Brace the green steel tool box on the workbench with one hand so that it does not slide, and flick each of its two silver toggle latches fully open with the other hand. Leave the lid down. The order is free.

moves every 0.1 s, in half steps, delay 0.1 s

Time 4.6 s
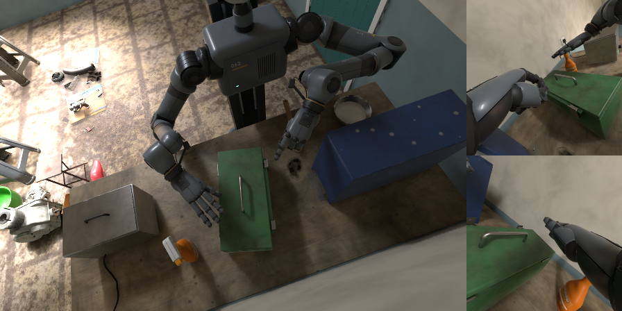C565 R452700298533592478559462429029t559603574i533643597m506653601r478645597e388716390 L514688339474595480542529586000t536423595i529392623m506460565r487462559e608679418

R517528483495492515500 L479564524497520479500e458604486
R513520488495494510500 L488544516498512486500e465584497
R507510493497496505500 L494524508500506492500e480542499
hold
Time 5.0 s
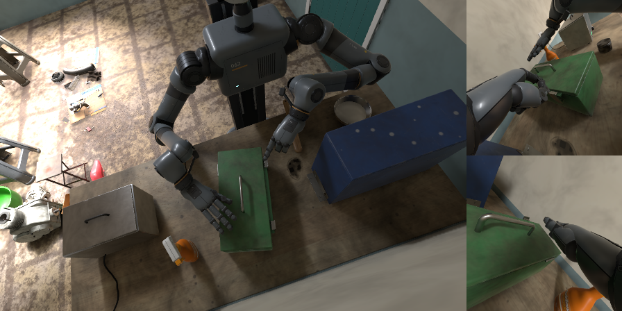C565 R456706294525594476567466434029t559603574i533643597m506653601r478645597e388714387 L510701344486597482557523579000t536423595i529392623m506460565r487462559e601695417

L499502501
L500500500500500500500
R500500500
R499512501
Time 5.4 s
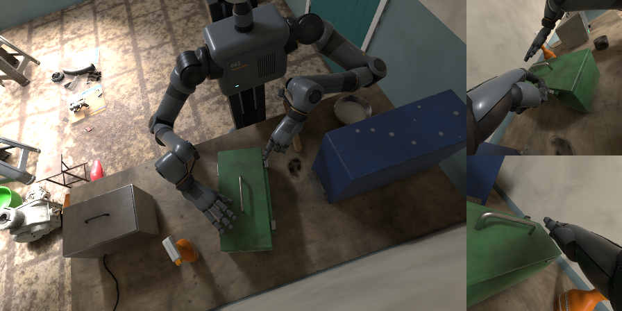C565 R456706294524594476567466434029t559603574i533643597m506653601r478645597e388714387 L510701344487597482557522579000t536423595i529392623m506460565r487462559e600696417

R496532501
R496546501
R496554501
R499550501
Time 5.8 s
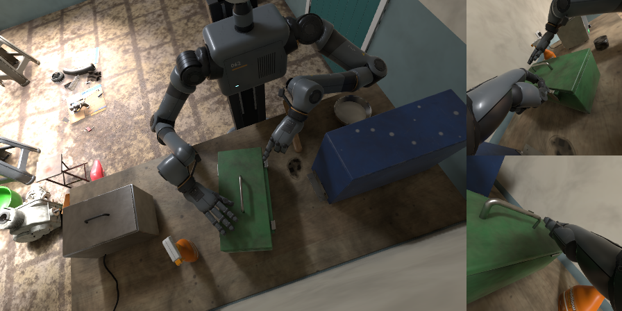C565 R455715294524594476567466434029t559603574i533643597m506653601r478645597e389717391 L510701344487597482557522579000t536423595i529392623m506460565r487462559e601696417

R499540501
R499528501
R500520500
R500516500m500499501
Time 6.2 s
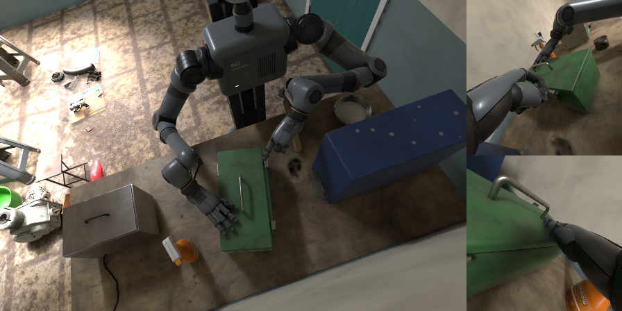C565 R455721294525594475567465434029t559603574i533643596m506654600r478645597e389719394 L510701344487597482557522579000t536423595i529392623m506460565r487462559e601696416

R500518500i500497503m500499501r500501499
R500518500i500497503r500501499
R500518500i500497502m500497503
R500518500i500497502r500499501
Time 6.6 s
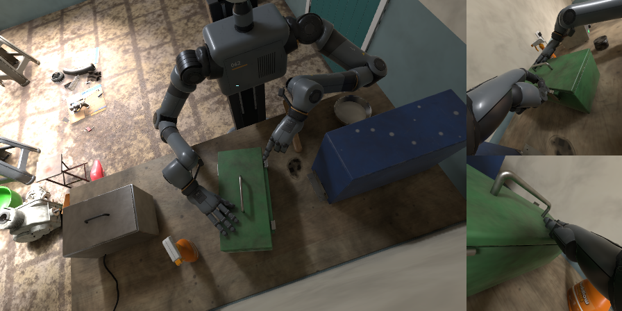C565 R455723294526593474566463435031t558603574i534645593m506656598r478647594e390719396 L510701344487597482557522579000t536423595i529392623m506460565r487462559e601696417

hold
Ri500498503m500496505
Rr500497503
Ri500497504m500495506r500496504
R500516500r501495505 L499506499
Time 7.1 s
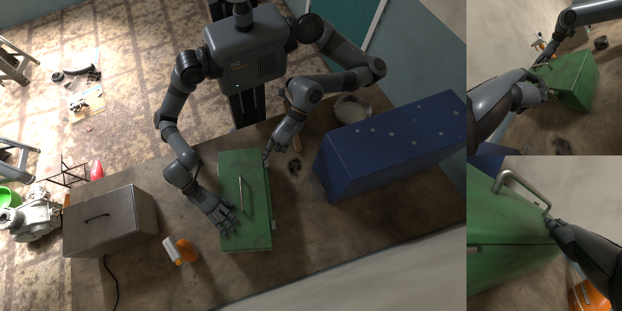C565 R455723294526593474566463435031t558603574i534646592m506656597r478647593e390720396 L510701344487597482557522579000t536423595i529392623m506460565r487462559e601696417

R500520500i499496505m500494507 L495516497
R499522501m500494507r501494506 L492524497500502500500
R499524501i499496505m500493508r501494507 L492530497
Ri499495506 L496532496
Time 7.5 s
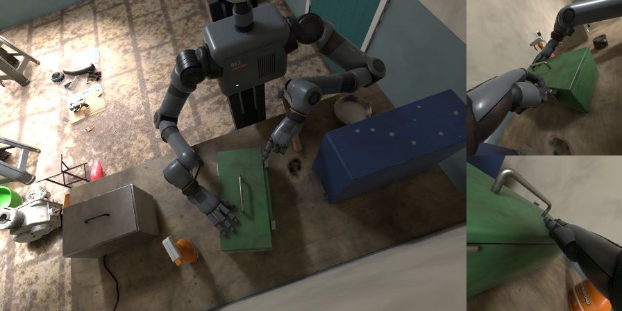C565 R455723294527592473566462435031t558603574i534645593m506656597r478646594e390720397 L509705344487597482558523578000t536423595i529392623m506460565r487462559e600698417

R499526501i499495507m500493508 L500526497
Rm500492509r501493508 L507518499
R499526501i499493509r501492509 L517512498
R499528501i499494507m500492510 L527512497
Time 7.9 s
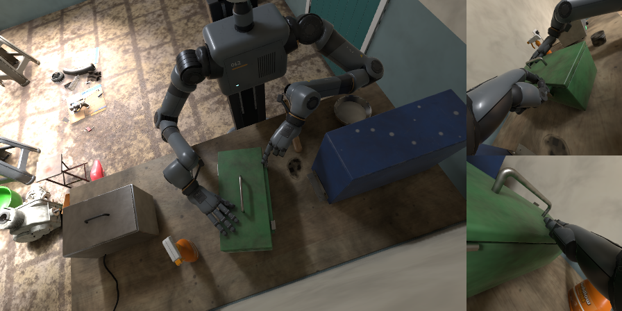C565 R455723294527592472565461435031t558603574i534645594m506656598r478646594e390720397 L510710344487597482558522578000t536423595i529392623m506460565r487462559e600699421

Ri499494507m500491510r501494507 L533512498i500498498
Ri499492508m500490511r501493508 L538520498i500498498
Rt500499501i499493507 L536528498i500498498
Ri499492508m500490511r501493508 L530536498i500497497
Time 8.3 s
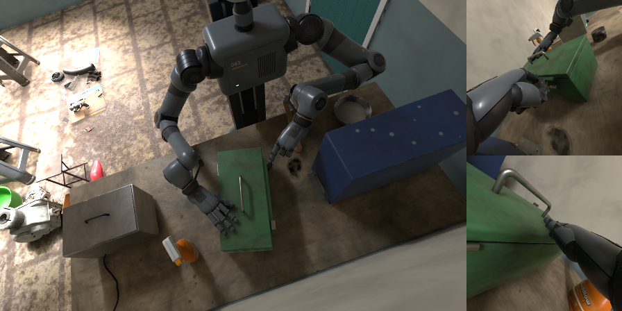C565 R455723294528592471565460436029t558603574i533644595m506654600r478645596e390720397 L517713345487597481558523578000t536423595i529392623m506460565r487462559e604698429

Ri499494506r501493508 L523544496
Rt499500500i499492507m500490510 L513546497i500498497
Ri499494506m500491509 L504544496i500498497
R497532500i499492507 L504530496i500500498
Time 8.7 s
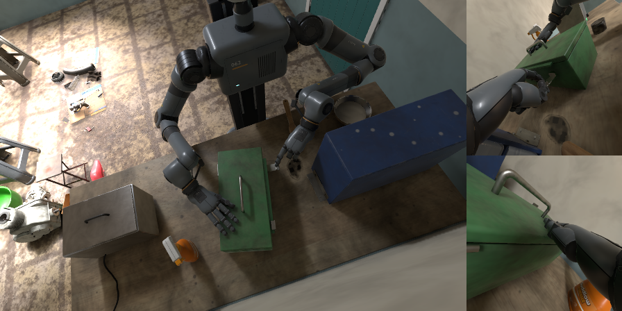C565 R455723294528591471565459436029t557603575i533643596m506654601r478644597e390721398 L521721345487597482558523578000t536423595i530389620m506460565r487462559e604700435

Rt501500499i499494505m500490510 L509514498i500498498
Ri499494505 L513496497i500499498
R497530500i499496503 L514474495i500503500
Ri499496503 L508452491501496499500i500504502
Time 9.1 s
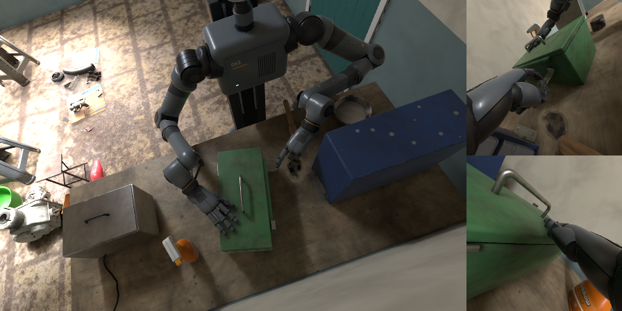C565 R455723294528591471565459436029t558603574i533643596m506653601r478644597e390721397 L524722345486597482558523578000t536423595i530387616m506460565r487462559e606697436

Rt500501500i500498501m500490510 L498442489501490501500i500503503
Ri500497501 L486440475503482503500i500503503
Ri500499499m500489510 L476440457502472506500i500503503
R497530500i500499499m500489511r501493507 L468448440502466506500
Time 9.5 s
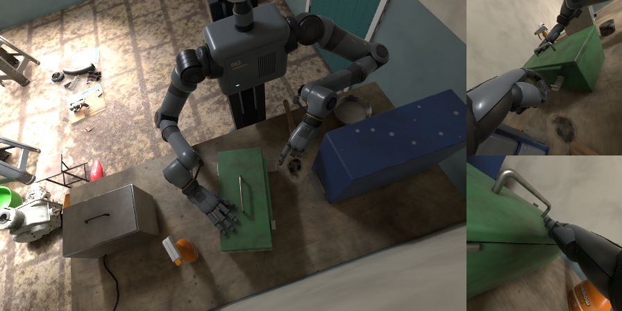C565 R455723294528592471565460436029t559603574i534644595m506654600r478645596e390720397 L523710342487597481549523584000t536423595i530390619m506460565r487462559e604696426

Ri500498499m500488512r501493507 L464460433502464506500i500500501
Ri500498501m500488512r501492508 L462472427502464506500i500498500
Rt500500501 L459480421500466506500
R499530501i500498503m500487513r501491509 L459488418500466506500
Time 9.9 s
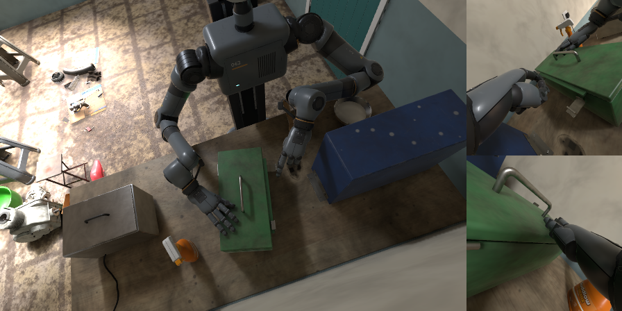C565 R455723294527592471565460436029t558603574i534644592m506655599r478645596e390720397 L515701328487597479524523594000t536423595i530390621m506460565r487462559e593698406

Rt501499501 L460494415501466507500
Rt498500500i500498504m500487514 L460502415501466507500
Rt500499500r501491509 L460510415501464504500
Rt499500500i500497504m500486514r501491510 L461518417501466504500
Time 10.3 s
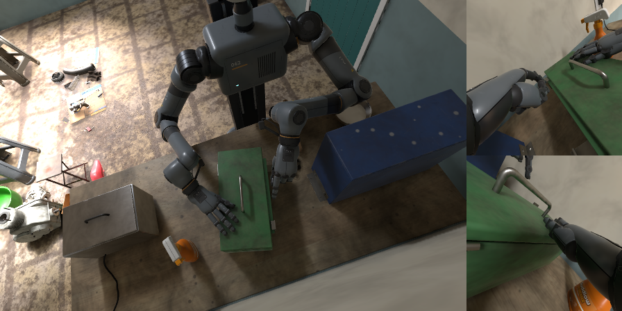C565 R455723294528592471565460436030t558603574i533644594m506654600r478645596e390720398 L506700310488597477498523597000t536423595i530390621m506460565r487462559e578697391

Rt501500500 L465526421500470506500e436488455
Rt503499500i499497504 L474534438498478504500
Rt501500500i499497505m500485514 L486538457
Rt499500500 L497536476
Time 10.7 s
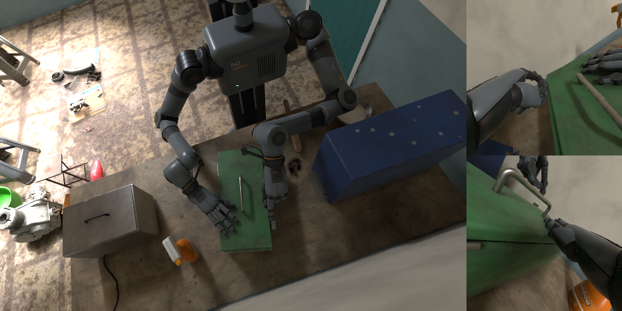C565 R455723294528591470565459436029t558603574i533644594m506654600r478645596e390721398 L500705296490596475478522595000t536423595i530390621m506460565r487462559e567695384

Rm500485514r501491509 L503530489
Ri499496505 L509522495
Rt501500500i499495506m500485514r501490509 L517516495
Rt502500500 L527514497
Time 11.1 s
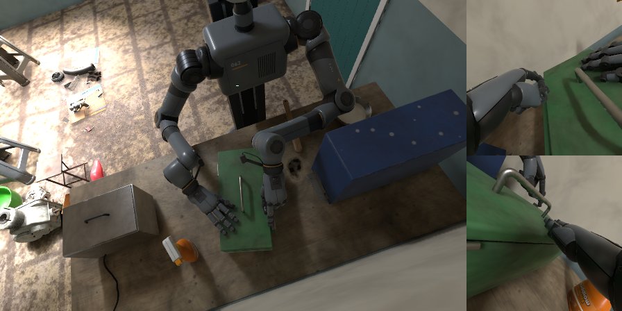C565 R455723294528591470565459436029t557603574i533644595m506654600r478644597e390721398 L501710295489596475478523595000t536423595i530390621m506460565r487462559e568697386

Rt501500500m500485515 L536514498
Rt499500500r501490510 L538522498i500501500
Rt499500500m500484515 L536530498
Rt499500500m500485514 L530536498
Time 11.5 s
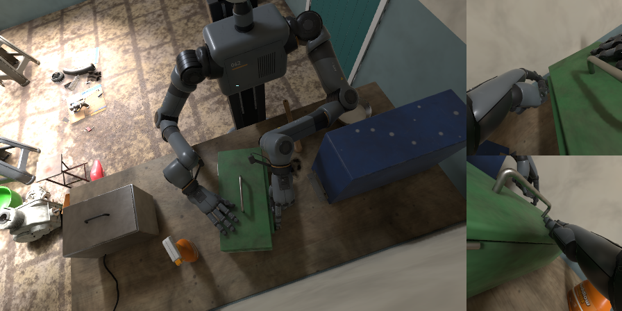C565 R455723294528591470565459436029t558603574i533644596m506654601r478644597e390721398 L508713295489596474479523595000t536423595i530390620m506460565r487462559e573700390

Ri499495506 L523542499
Rm500485514r501491509 L514546498e512510516
Ri499495505 L504546496e506508510
Ri499496504 L502534496i500502501
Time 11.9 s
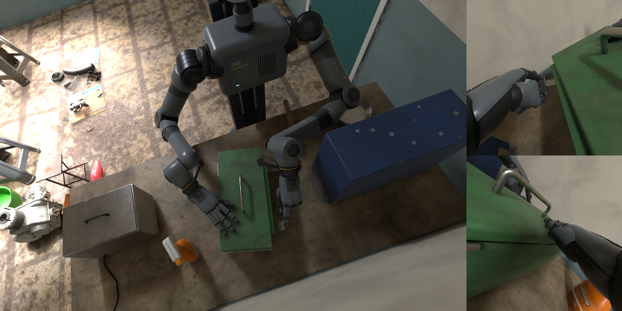C565 R455723294528591470565459436029t557603574i533643596m506653601r478644597e390721398 L513722295490596474478523595000t536423595i530389620m506460565r487462559e576702394

Rm500484514 L504516496
Ri499495506 L507492496
Rr501492509 L513470497i500502501
Ri499494506 L511450498
